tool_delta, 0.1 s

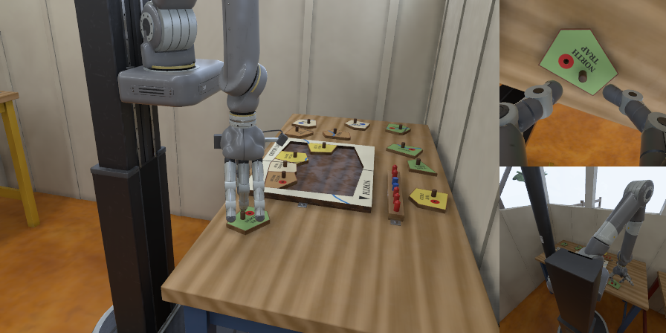R -14 440 864, 0 100 0, 6 0 -100, 48, tips 0 -36 176, 30 124 157, 0 35 178, -30 125 157. Base. Camera 517, 0 39 92, 100 -1 0

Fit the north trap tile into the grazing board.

R500500502500500499501t500501500i500500500m500500500r500501499 B500500500
